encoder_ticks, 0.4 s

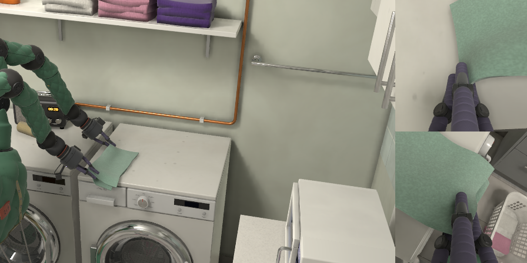R joints -69 58 49 67 -103 43 96, 345 346 882, 70 23 -67, 68 -48 55, 13. L joints 74 -7 87 54 92 34 -155, 329 619 883, 71 20 -68, 14 -98 -14, 9. Torso joints 318. Camera 999 -1273 1916, -13 89 -43, 98 17 6
1259,2711,2601,2807,874,2537,3140,13,2885,1972,3038,2663,3093,2438,290,9,318

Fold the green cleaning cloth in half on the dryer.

1249,2711,2610,2810,872,2554,3152,56,2895,1974,3033,2681,3119,2456,256,7,317
